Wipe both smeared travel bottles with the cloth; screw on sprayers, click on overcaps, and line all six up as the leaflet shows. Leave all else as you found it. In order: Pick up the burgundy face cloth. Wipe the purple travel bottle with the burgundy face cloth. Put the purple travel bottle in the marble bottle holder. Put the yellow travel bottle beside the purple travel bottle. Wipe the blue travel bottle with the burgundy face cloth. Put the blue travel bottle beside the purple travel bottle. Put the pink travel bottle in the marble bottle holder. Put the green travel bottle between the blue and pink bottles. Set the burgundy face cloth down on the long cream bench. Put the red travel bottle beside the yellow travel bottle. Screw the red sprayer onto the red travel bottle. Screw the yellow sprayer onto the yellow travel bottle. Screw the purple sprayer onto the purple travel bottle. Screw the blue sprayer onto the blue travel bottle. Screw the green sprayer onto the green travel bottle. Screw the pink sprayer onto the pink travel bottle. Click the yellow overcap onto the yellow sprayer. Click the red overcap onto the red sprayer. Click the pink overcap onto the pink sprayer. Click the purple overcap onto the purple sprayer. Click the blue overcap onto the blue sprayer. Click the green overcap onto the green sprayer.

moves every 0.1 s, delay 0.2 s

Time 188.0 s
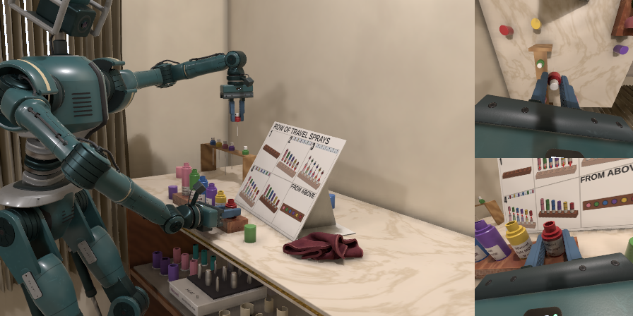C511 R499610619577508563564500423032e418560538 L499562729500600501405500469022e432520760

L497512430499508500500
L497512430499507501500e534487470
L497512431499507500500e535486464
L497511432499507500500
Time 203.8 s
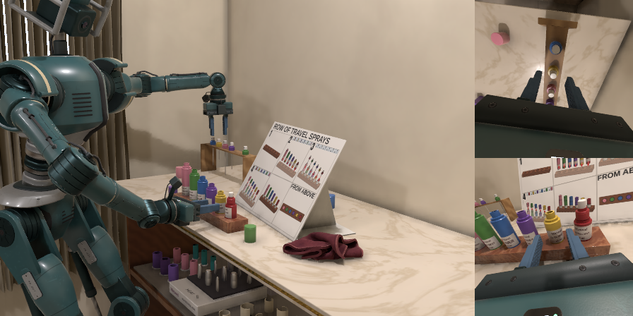C511 R482608624577508564564500423045e413562533 L480582784500600500591500541044e407530768

R513499510 L501528496
R514499511 L500525498
R514499510 L500516499500500500460
R514499510 L500507500500500499460
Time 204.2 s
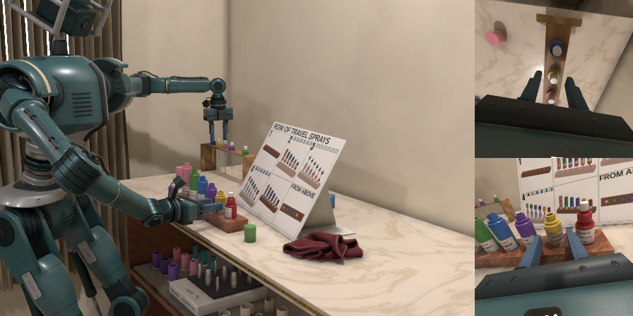C511 R485608627577508564564500423045e414562535 L480589783500600500591500541044e407530768

R510499508 L500501500500500499460
R505500504
hold
R500500500
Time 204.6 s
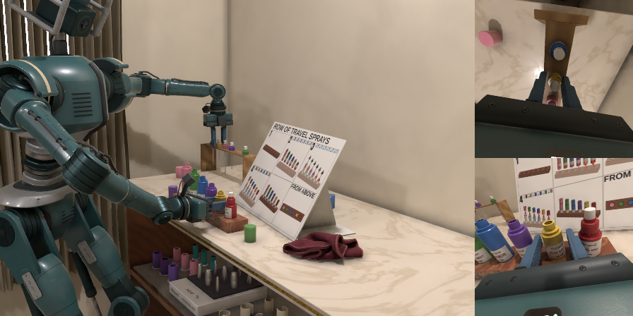C511 R491608631577508564564500423045e418563540 L480593783500600500591500541023e407530768

R499500500500500500460
R500500500500500500460
R500500500500500500460
hold
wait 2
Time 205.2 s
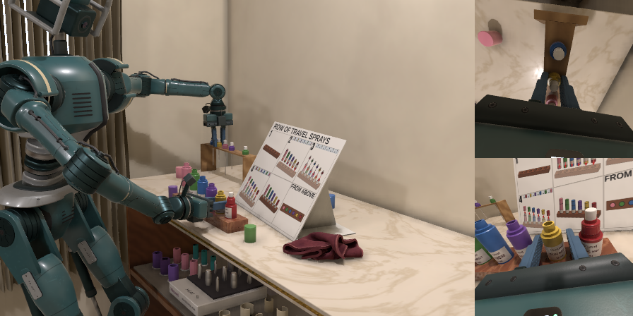C511 R491608631577508564564500423045e418563540 L480593783500600500591500541022e406530768

R500500500500500500461
hold
hold
hold
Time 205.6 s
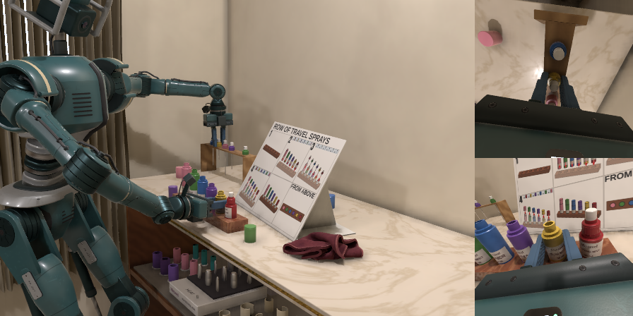C511 R491608631577508564564500423032e418563540 L480593783500600500591500541022e406530768

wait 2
L500481500
L500460500
L500443498500497500500e504500500
L500438493500492501500e507499499
L501446474499483501500e508498499
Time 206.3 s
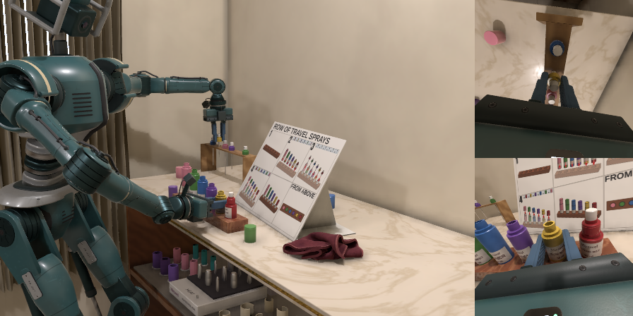C511 R491608631577508564564500423032e418563540 L480585783501600500591500541022e406530769

L502463453499474501500e506498499
L502483438499469501500e506499499
L503498431499468501500e507498499
L503506428499468501500e511496498
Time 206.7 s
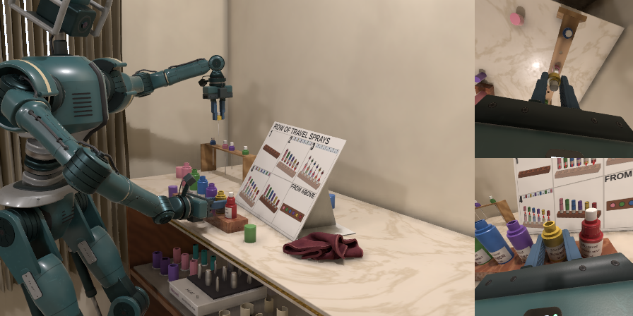C511 R491608631577508564564500423032e418563540 L481564773500600500579500561022e408530768

L503507428498469501500e518494496
L503507428498469501500e524492495
L503507428498468501500
L503507426498468501500
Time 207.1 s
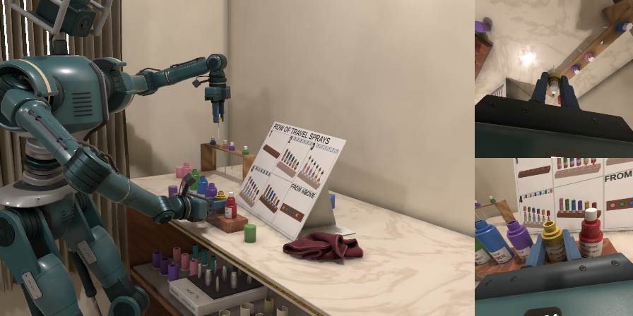C511 R491608631577508564564500423032e418563540 L482564744500600501544499590022e413528767

L503507427498468501500
L502507427498468501500
L502507427499468500500
L503507427499468501500e548484468
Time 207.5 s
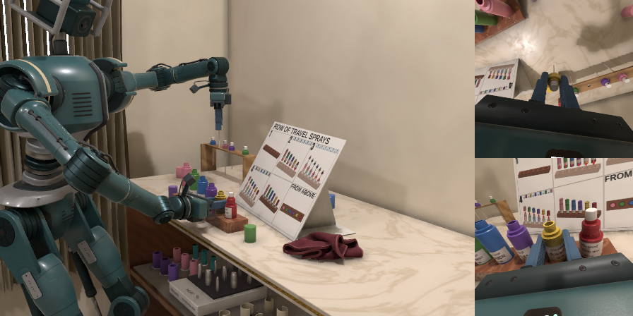C511 R491608631577508564564500423032e418563540 L484567715500600501500499600022e428523763

L503507427498468501500e548483461
L503507428498468501500e546484455
L502507428499468501500e544490450
L502508428499468500500e540492446
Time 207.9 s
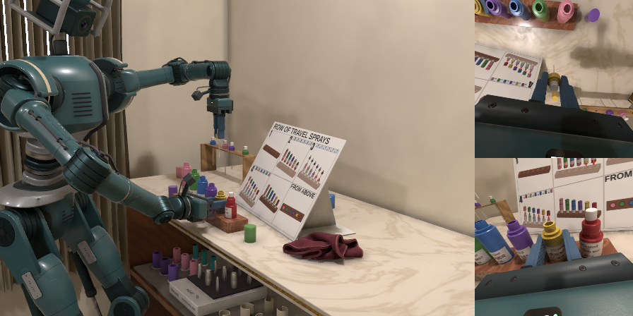C511 R491608631577508564564500423032e418563540 L485570685500600501456499590022e448517750

L502508428499468500500e535493441
L503510429499468501500
L503512432499469501500
L502516443499474500500
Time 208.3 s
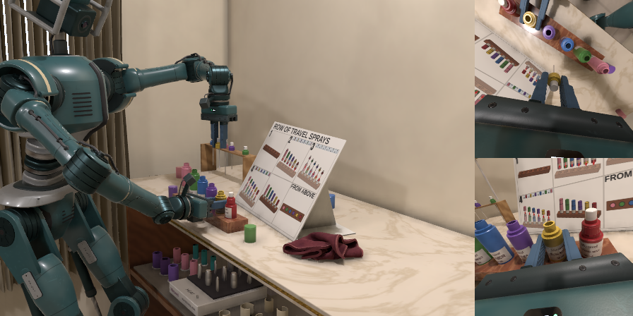C511 R491608631577508564564500423032e418563540 L487573656500600501420500561022e464513727

L501517458499480500500
L501513477499488500500
hold
L500501499
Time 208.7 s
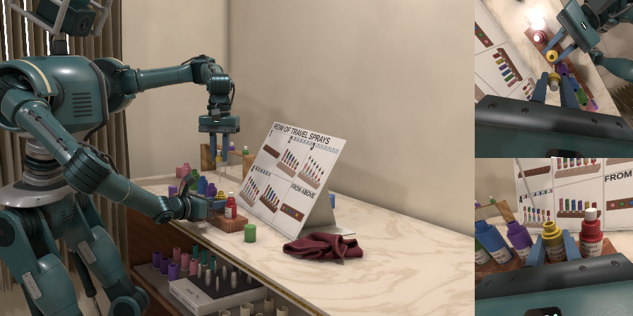C511 R491608631577508564564500423032e418563540 L488578632500600500404500527022e472514705

hold
L500501500
L501507500502500501500
L502514500503500501500
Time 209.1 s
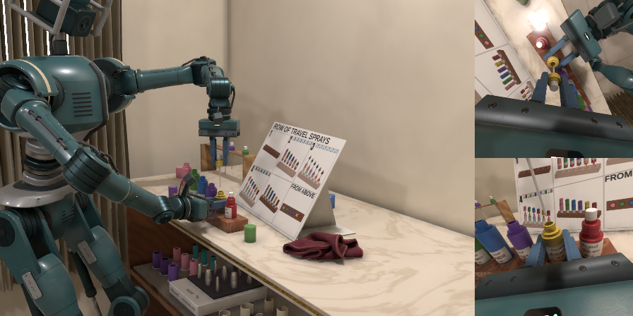C511 R491608631577508564564500423032e418563540 L488580630500600500403500523022e473515703

L502520500
L501525500e501507497
L501531500
L501533500
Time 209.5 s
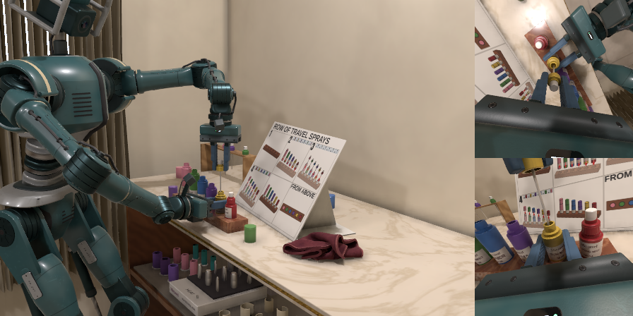C511 R491608631577508564564500423032e418563540 L488585630499600502403498523022e473518701

L500522500
L500509500
hold
hold
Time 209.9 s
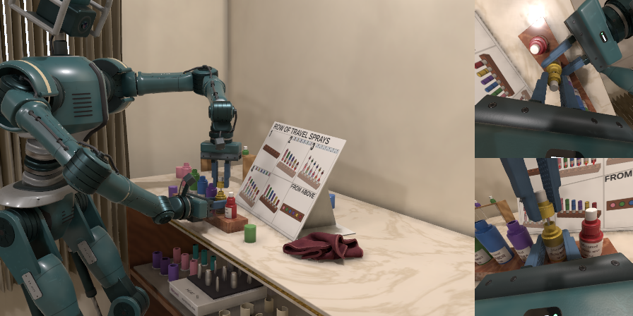C511 R491608631577508564564500423032e418563540 L489597630499600502403498523022e474522700

L500502499
L499504499
L499506499
L500507499
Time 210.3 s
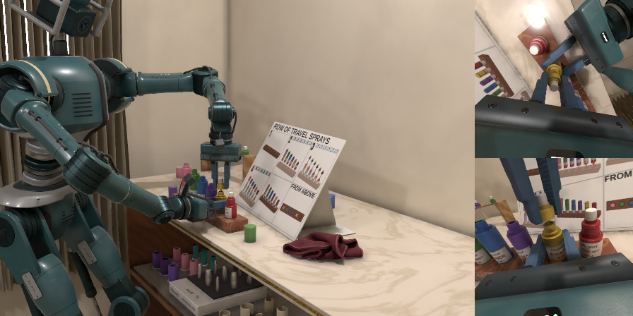C511 R491608631577508564564500423032e418563540 L489597630499600502403499523022e474523700

L501507500500499500500
L500505500500503500500
L499503500500524499500
L499501500500546499500e500499500
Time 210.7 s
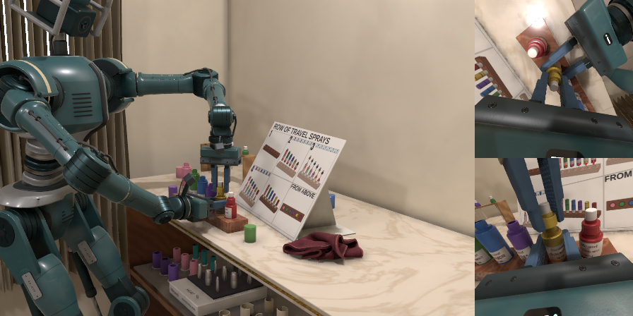C511 R491608631577508564564500423032e418563540 L489600630499600502403499523022e474524699

L499501501500557499500
R500500500500500501500 L500501501500559499500
L500501501500559499500e500500501
L500501501500559499500
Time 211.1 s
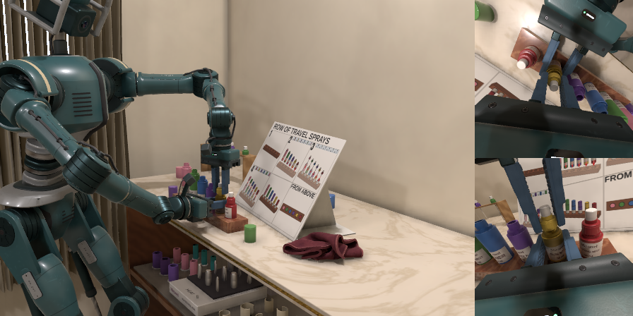C511 R491608631577508564564499423032e418563540 L488600630501600502429499570022e474524700

L500501501500560498500
L500501501500559498500e499500504
L501501502500559499500
L501501502500559499500e500499503
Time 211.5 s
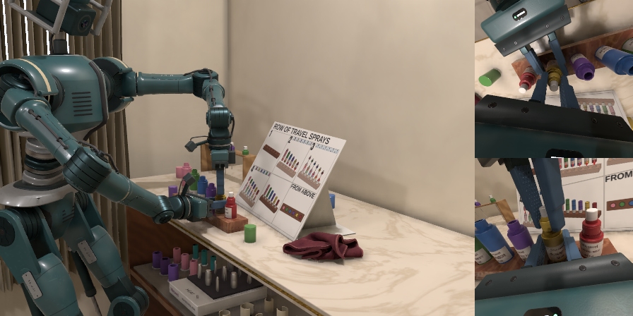C511 R491608631577509564564499423032e418562540 L488601630502600501506499600022e474525701

L501501502500559499500
L501501502500559498500
L501501501500560498500e500500502
L502501501500559498500
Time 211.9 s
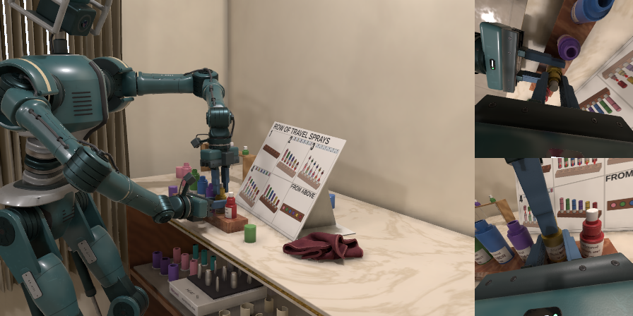C511 R491608631576509564564500423032e418562541 L488601630502600498579499561022e474525702

L502501501501559498500
L502501502501559498500e501501500
L502501501500560498500
L502501501500560498500e501500499
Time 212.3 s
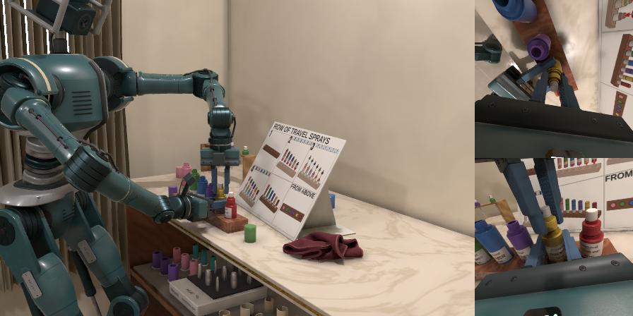C511 R491608631577509564564500423032e418562541 L488601630500600497598499480022e473525703

L502501501500559497500
L502501500500558497500
L502501500499559498500e501500497
L502501500499559498500
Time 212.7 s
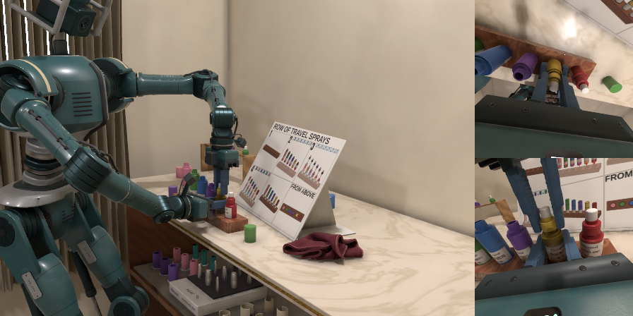C511 R491608631577509564564499423032e418563540 L488601630497600498548499412022e474526702

L502501500499559498500
L501501499499560498500e501499497
L501501499499559498500
L500501499499555498500
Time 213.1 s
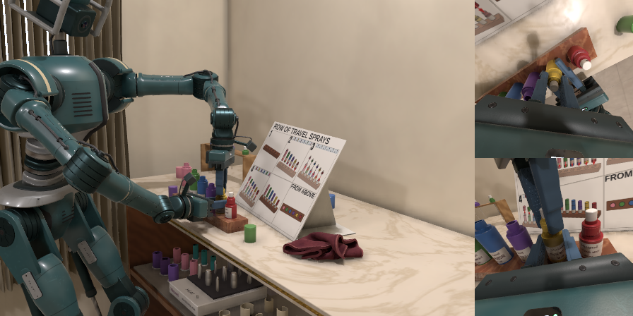C511 R491608631577509564564500423032e418563540 L489601630497600500465499406022e474526701

L501501500499536499500
hold
hold
hold
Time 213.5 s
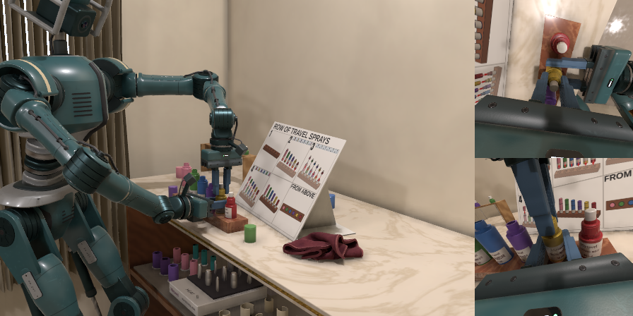C511 R491608631577509563564500423032e418563540 L489601630498600502412499453022e474526700

L501501500500500500514
L501501500500500500509
hold
hold
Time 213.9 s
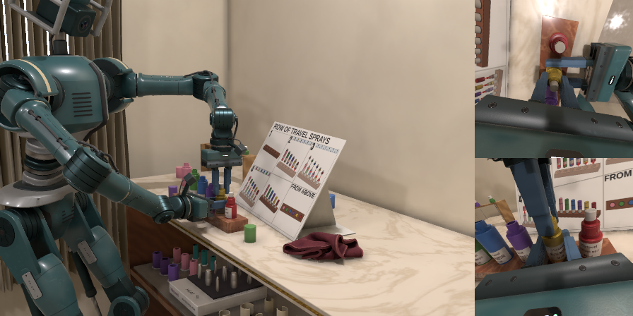C511 R491608631577509564564500423032e418563540 L489601630498600502411499455027e474526700

hold
hold
L499500500500500500505
hold
L500500500500486500500
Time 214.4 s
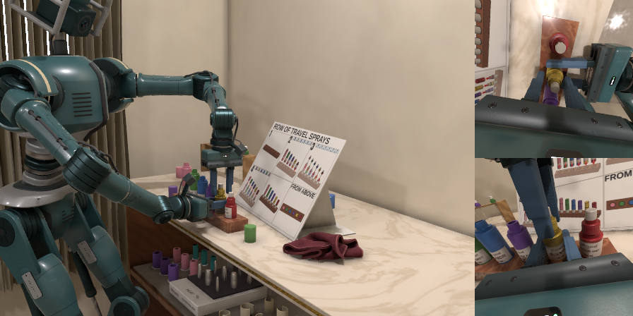C511 R491608631577509564564500423032e418563540 L489601630498600502411499455033e474526700

L501500500500463501500e500497502
L501500500500446501500
L501499500500439501500
L500499500500439501500e500499503
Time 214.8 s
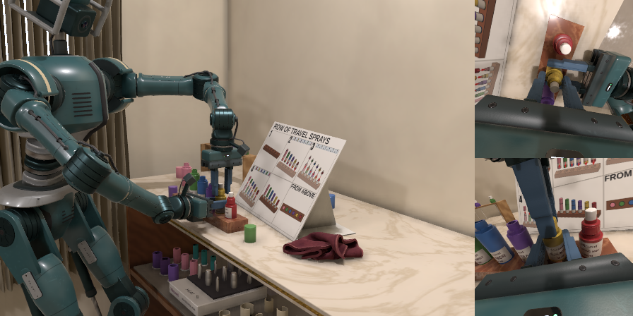C511 R491608631577509564564500423032e418563540 L489601630497600501423498436031e474526700

L500500501500439501500
L500500501500438501500e500498503
L500500501500438502500
L500500501500439502500e500499503
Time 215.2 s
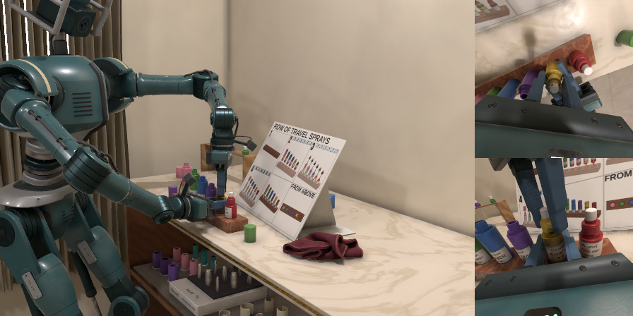C511 R491608631577509564564500423032e418563540 L489601630498600499501499400031e474526701

L500500501500439501500
L500500500500439501500e499498501
L500500500500439501500
L499500500500439501500e500497498
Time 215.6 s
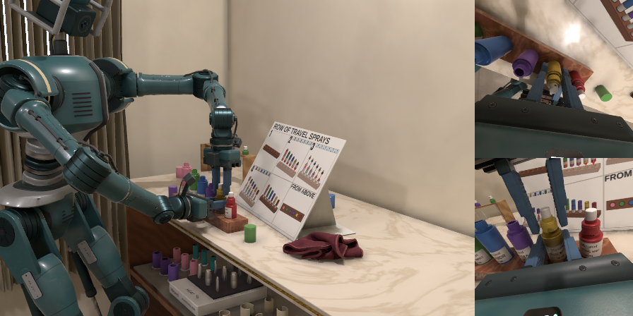C511 R491608631577509564564500423032e418563540 L489601630499600497579499438031e473526703

L499500500500439502500
L499499500500439502500
L499500500500438501500e500499499
L499500500500439501500
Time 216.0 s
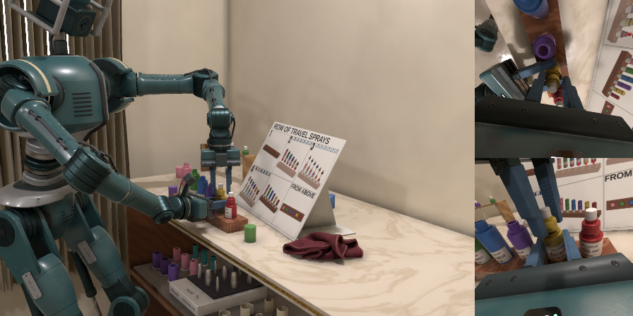C511 R491608631577509564564500423032e418563540 L489601630502600498598499521031e473525702

L499500500500438501500e501499496
L499500500500439502500
L500500499500438501500e499498496
L500500499500439501500
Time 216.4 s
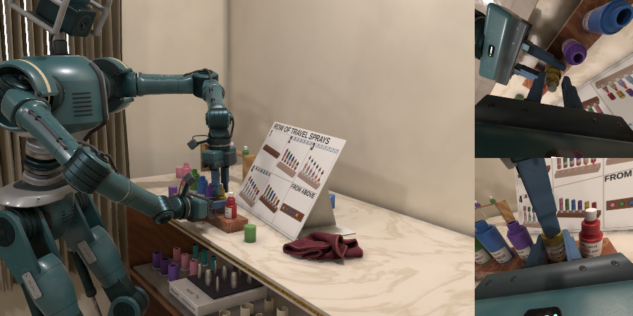C511 R491607631577509564564500423032e418563540 L488601630503600500545499589031e474525701

L500500499500438501500
L500500499500452501469e500499498
L500500500500475501500
hold
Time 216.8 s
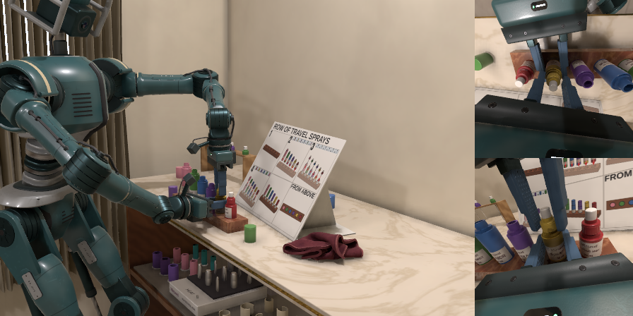C511 R491608631577509564564500423032e418563540 L488601630502600502459499591031e474525700

hold
hold
hold
L500500500500513499500
L500500501500537499500
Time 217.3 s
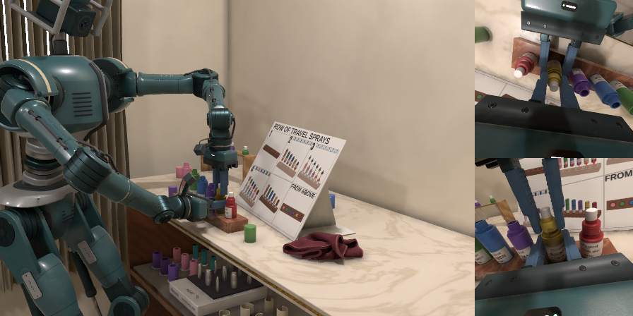C511 R491608631577509564564500423032e418563540 L488601630501600503440499580022e474525699

L500501501500555499500e500500502
L500501501500561499500
L500500501500561499500
L500501502500562498500e499499503
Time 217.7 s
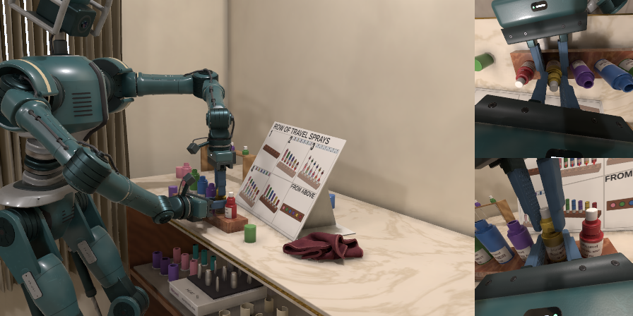C511 R491608631577509564564500423032e418563540 L488601630502600502481499598022e474525700

L501501502500562498500
L501501501500561499500
L501501501500561499500e500501502
L501501501500562498500
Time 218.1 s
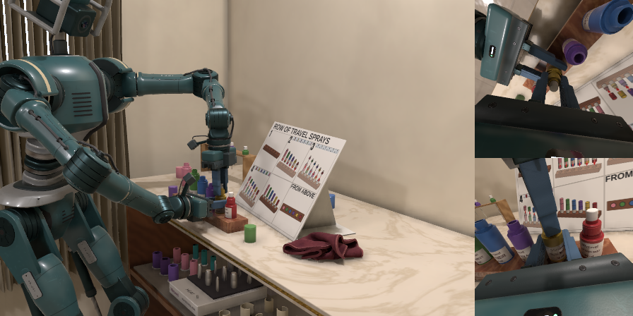C511 R491608631576509564564499423032e418563540 L488601630503600499565499576022e474525702

L502501501500561498500
L502501501500561498500e501500501
L502501501500561498500
L502501501500561498500
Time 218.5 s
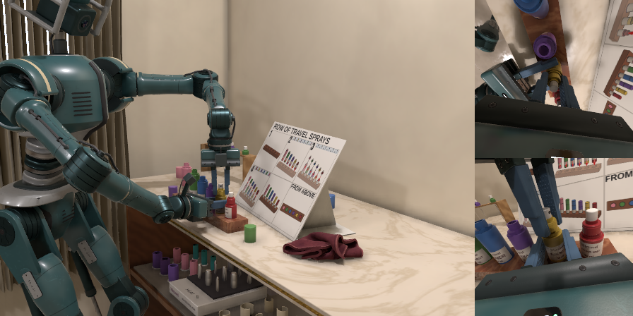C511 R491608631577509564564499423032e418562540 L488601630500600497600499498022e473526702

L502501500500561498500e501500498
L502501500499562497500
L502501500499561497500
L502501500499561498500e501499498
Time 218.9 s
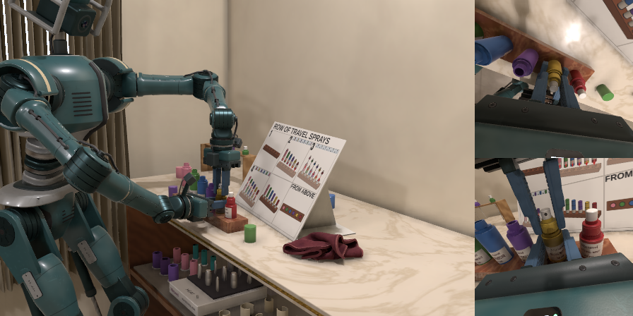C511 R491608631577509564564499423032e418563540 L489602630498600498562500421022e474526702

L501501499500562498500
L501501499500562498500
L500502499499562498500e500502499
L499502500499562499500
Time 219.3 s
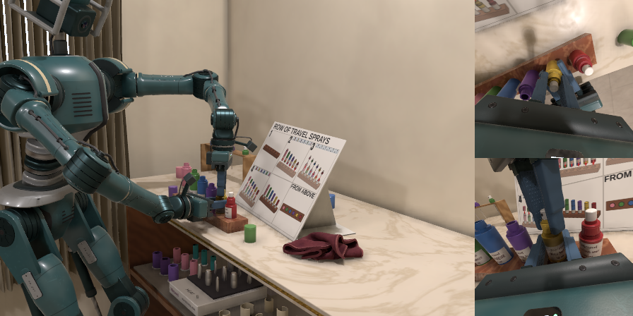C511 R491608631577509563563500423031e418563540 L489602630497600500479499402023e474526700

L499500500500550499500
L500497500500526500500
R499500501500499500515 L500496500500508500515
R500501501500499500514 L500496500500501500511
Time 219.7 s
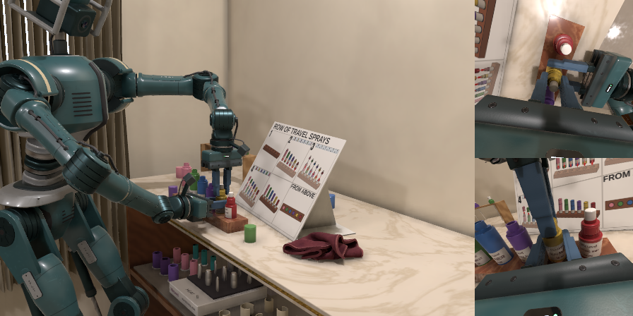C511 R491607631577509563563500422031e418563540 L489602630498600501414499449023e474527700

R500501500
hold
hold
hold
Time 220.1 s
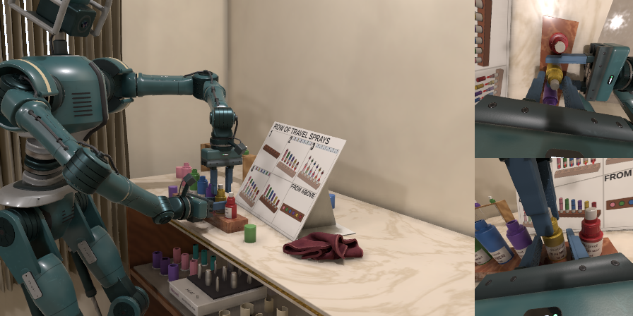C511 R491608631577508564564500423045e418563540 L489601630498600502411499455034e474526700

R489499492 L500485510500496500500e498488510
R478499486 L501470522500489500510
R472498495 L502466541500474500500
R472495512e495503496 L502474558501462500500
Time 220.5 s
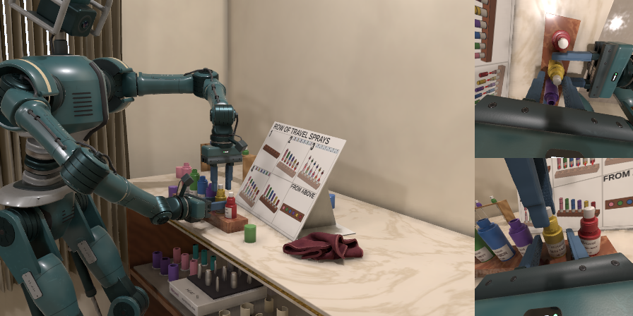C511 R488608629577509564564500423045e417563539 L489597632498600502413499451035e474524701

R477494523e502505505 L503483568501455500500
R483494525 L503489571501454500500
R490497515 L503494571501454500500e467498558
R496499506 L504496572501454500500e463498553
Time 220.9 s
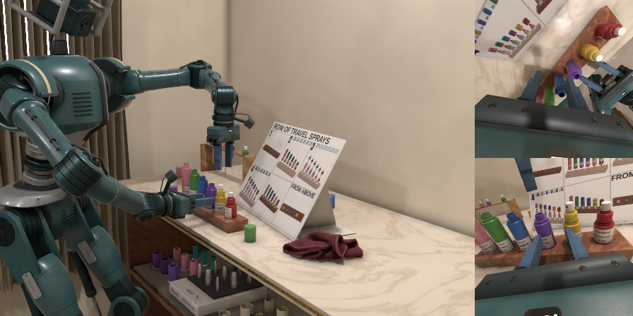C511 R478606634577509564564500423045e414563536 L490587656498600501451500413044e467518723

L504497572500453500500
L503498571500454500500
L503498572501454500500
L504498571501455500500
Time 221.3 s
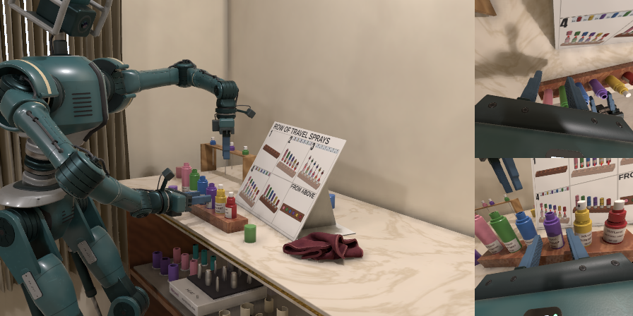C511 R476605636577509564564500423045e415565538 L491585686499600500517500401044e452519746

L504497571500454500500
L503497571500454500500
L503498571500455500500
L504498572500455500500
